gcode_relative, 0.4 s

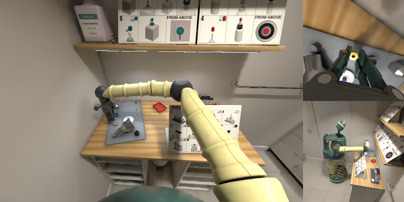R 674 328 62, 0 0 -100, 98 20 0, 22. Base. Camera 137 2 641, 79 2 -61, 3 -100 0

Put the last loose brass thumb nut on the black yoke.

G91 G1 X12.2 Y-79.6 Z21.9 A0.0 B0.2 C6.2 S13.2
